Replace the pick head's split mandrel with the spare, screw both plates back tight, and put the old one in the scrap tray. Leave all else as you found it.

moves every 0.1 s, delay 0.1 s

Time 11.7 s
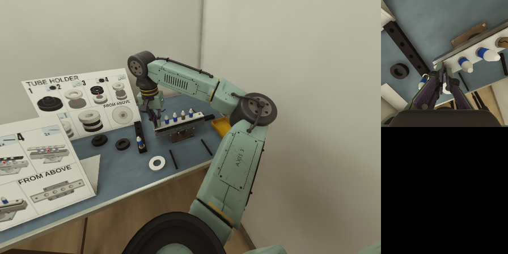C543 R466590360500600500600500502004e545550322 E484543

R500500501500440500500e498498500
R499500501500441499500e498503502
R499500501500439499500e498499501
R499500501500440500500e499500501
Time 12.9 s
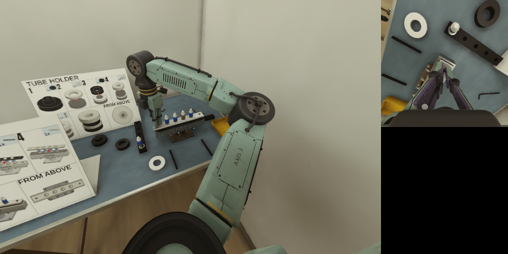C543 R465590360500600500413500550004e544550322 E484543

R500500499500439500500e501499499
R500500499500440501500e501505501
R500500499500441500500e501499499
R500499499500440500500e500500500
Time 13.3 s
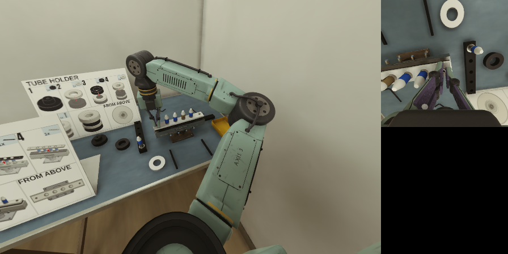C543 R465590360500600500406500466004e544550323 E484543

R500500499500444500500e500506502
R500500500499465500500
R500500500
R500500500500498500500
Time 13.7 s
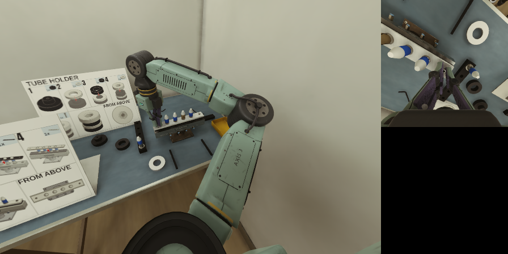C543 R465590360500600500445500417004e544551323 E484543

hold
R500500500500501500510
R500500500500505500509
R500500500500512500500
R500500500500530500500e501491496
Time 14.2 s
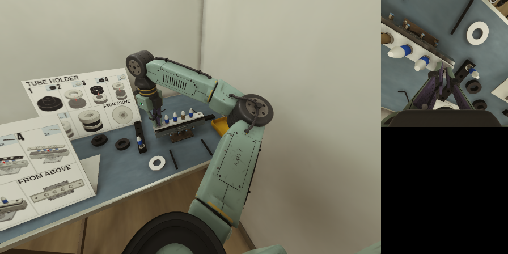C543 R465590360500600500443500418009e544552323 E484543

R499500500500548500500e501484494
R499499501500559500500e501481492
R500500501500562500500
R501500501500561500500e500480491
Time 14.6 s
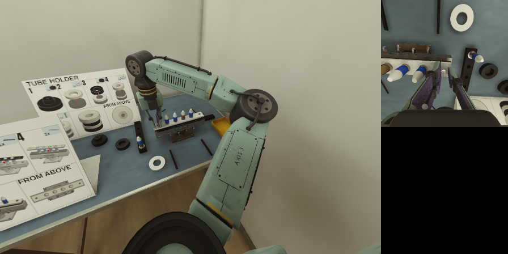C543 R465590360500600500406500465015e544546321 E484543

R500500501501562500500
R500499501501562500500e500493497
R500500501500561501500
R501500501500560500500e501503501
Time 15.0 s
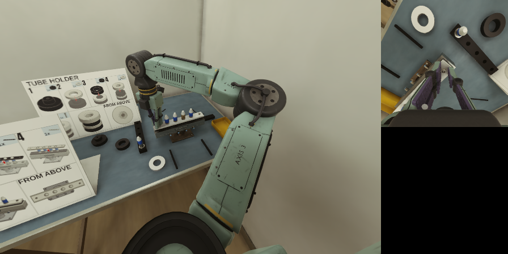C543 R465590360500600500414500551015e544540319 E484543

R501500501500562500500
R501500500500561500500e501503501
R501500500500561500500
R501500500500560500500e501502500
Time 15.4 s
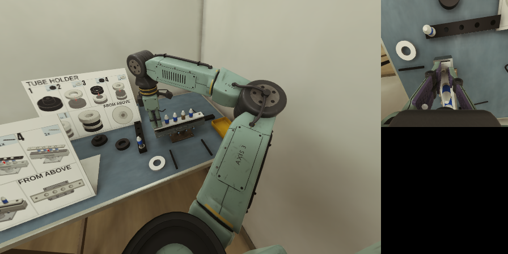C543 R466590361500600500484500599015e545541319 E484543

R501500500500561500500e501501500
R501500500500562500500e501503501
R501500499500561500500e500499499
R500500499500560500500e500501500
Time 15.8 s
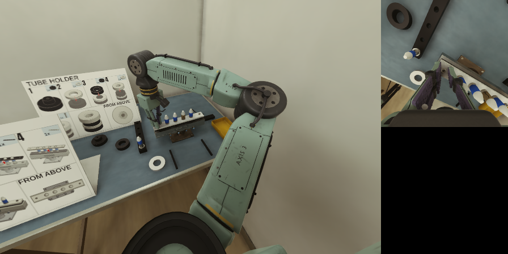C543 R466590361500600500565500576015e545541318 E484543

R500500499500562500500e500499499
R500500499500561500500e500501501
R500500499500561500500e500499500
R499500499500560500500e500501501
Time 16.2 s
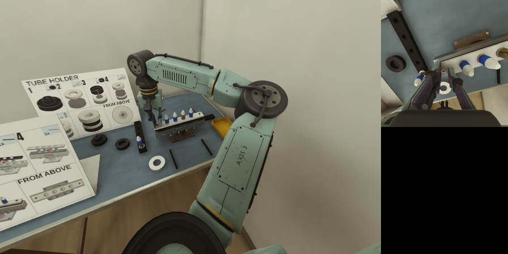C543 R466589360500600500600500497015e545541318 E484543

R499500499500561500500e500499499
R499500499500560500500e500501500
R500500499500556500500
R500500500500536500500
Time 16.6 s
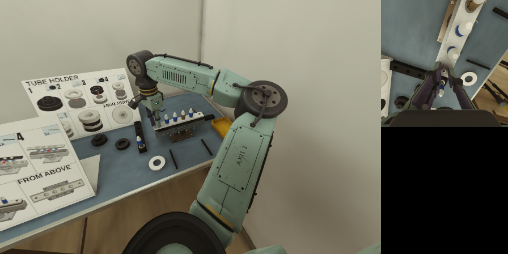C543 R466589360500600500562500421015e545540318 E484543

R500500500500515500500
hold
hold
R500500500500495500485
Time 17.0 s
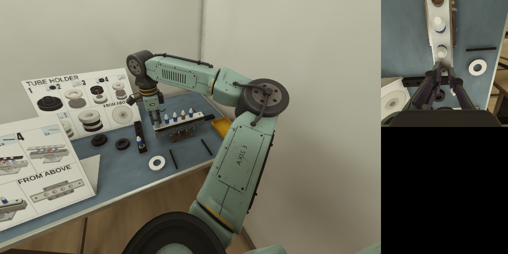C543 R466589360500600500534500406015e545539318 E484543

R501501501500487500500
R501501501500469500500
R501500501500451500500e501516507
R501500500500442500500
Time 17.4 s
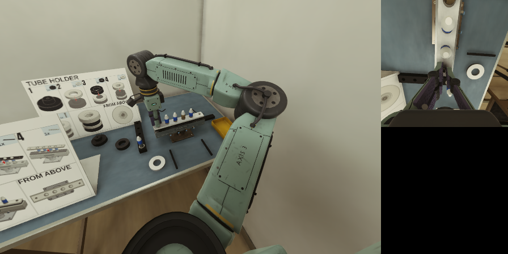C543 R466590360500600500554500416006e545542319 E484543

R501500501500438500500e500519508
R501500501500438500500
R500500501500439500500e499504502
R500500501500439500500e499499500
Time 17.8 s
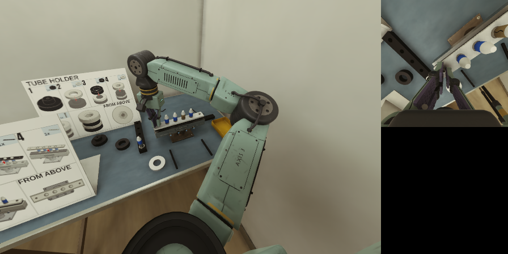C543 R466590360500600500599500485004e545550322 E484543

R500500501500439500500e499496499
R500500501500438499500e498499501
R500500501500440499500e498504503
R499500501500440500500e499498500
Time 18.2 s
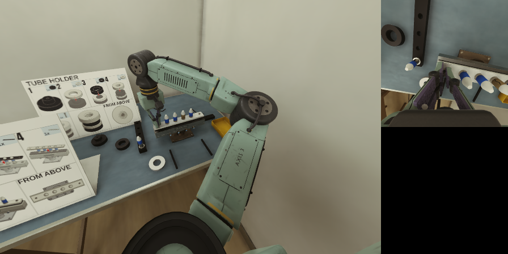C543 R466589360500600500574500568004e545549322 E484543

R499500501500438500500e499501501
R499500500500438500500e500497499
R499500500500439500500e500499500
R499500500500439500500e500503501
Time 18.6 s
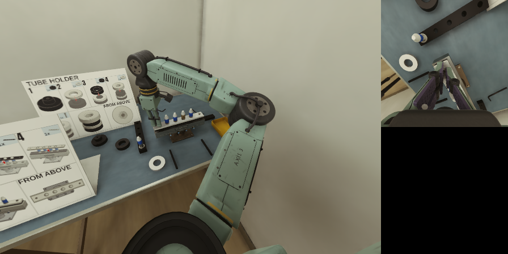C543 R465590361500600500496500600004e544549322 E484543

R499500500500439500500e500500500
R499500500500439500500e501502500
R500500499500439500500e501497498
R500500499500439500500e501500499
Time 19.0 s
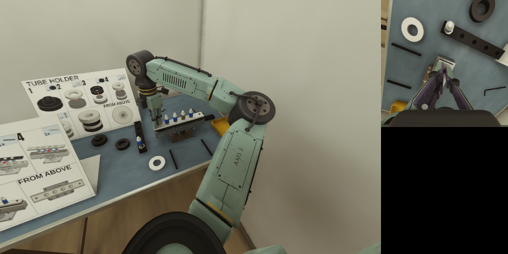C543 R465590360500600500420500560004e544550323 E484543

R500500499500440500500e501498499
R500500499500439500500e501500500
R500500499500439500500e502506501
R501500499500438500500e500513504
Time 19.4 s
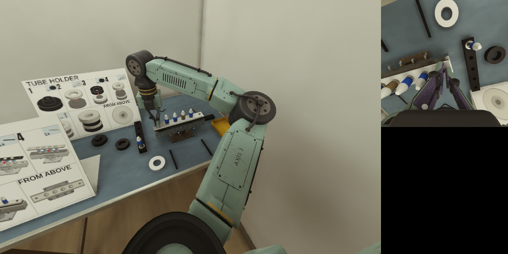C543 R465590360500600500403500477004e544549322 E484543

R501500499499443500500
R500500500499464500500
R500500500500486500500
hold
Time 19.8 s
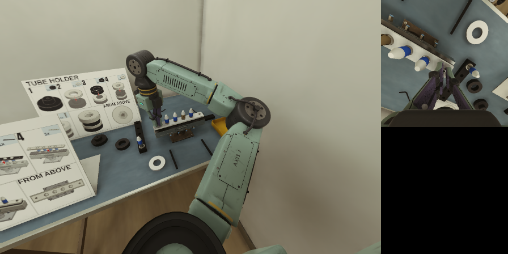C543 R465589360500600500445500417004e544555324 E484543

hold
R500500500500505500510e501495498
R500500500500513500509e501494498
R500500500500531500500e501492497
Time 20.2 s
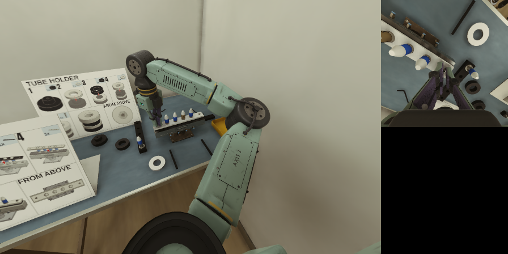C543 R465589360500600500445500417004e544554324 E484543

R500500501500549500500e501487495
R499500501500558500500e502483493
R500500501500562500500
R500500501500560500500e501481492
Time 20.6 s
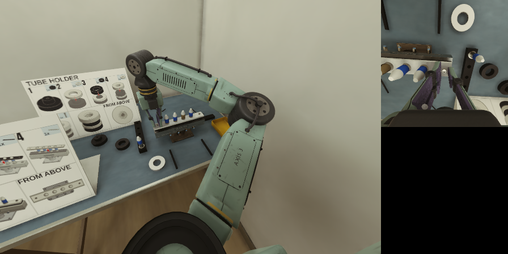C543 R465589360500600500407500464015e544549322 E484543

R500500501500562500500
R500499501501561500500e499479491
R500500501501560500500e501492496
R501500501500561500500
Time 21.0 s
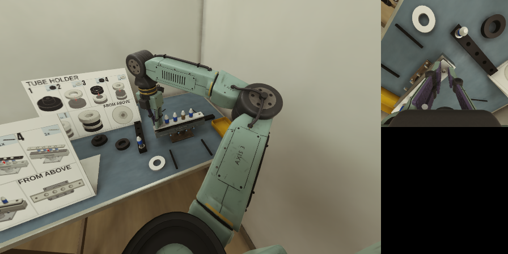C543 R465589360500600500413500549015e544541319 E484543

R501500500500560501500e501503501
R501500500500560500500
R501500500500561500500e500503501
R501500500500561500500
